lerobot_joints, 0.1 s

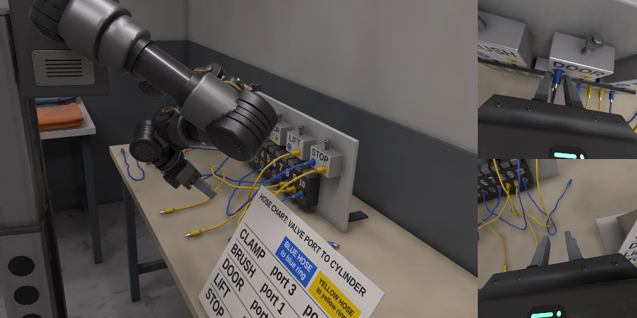R joints 61 30 -123 136 -39 -98 150, 348 -165 196, 69 13 -71, 18 -98 0, 30. L joints 33 29 -42 96 -41 -72 93, 620 243 198, 63 12 -77, 18 -98 0, 26. Torso joints 942. Base. Camera 155 -1164 687, 24 90 -37, 97 -25 3
{"right_j1.pos": 60.6, "right_j2.pos": 29.8, "right_j3.pos": -123.3, "right_j4.pos": 136.4, "right_j5.pos": -39.3, "right_j6.pos": -98.2, "right_j7.pos": 149.7, "right_grip.pos": 27, "left_j1.pos": 32.6, "left_j2.pos": 28.7, "left_j3.pos": -41.8, "left_j4.pos": 96.4, "left_j5.pos": -40.6, "left_j6.pos": -72.3, "left_j7.pos": 93.0, "left_grip.pos": 24, "t1.pos": 941.7, "forward.pos": 0.0, "left.pos": 0.0, "turn_left.pos": 0.0}

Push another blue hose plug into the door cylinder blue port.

{"right_j1.pos": 60.6, "right_j2.pos": 29.8, "right_j3.pos": -123.3, "right_j4.pos": 136.4, "right_j5.pos": -39.2, "right_j6.pos": -98.1, "right_j7.pos": 149.6, "right_grip.pos": 27, "left_j1.pos": 32.5, "left_j2.pos": 28.7, "left_j3.pos": -41.5, "left_j4.pos": 96.6, "left_j5.pos": -40.9, "left_j6.pos": -72.4, "left_j7.pos": 93.0, "left_grip.pos": 28, "t1.pos": 941.7, "forward.pos": 0.2, "left.pos": 0.0, "turn_left.pos": 0.0}
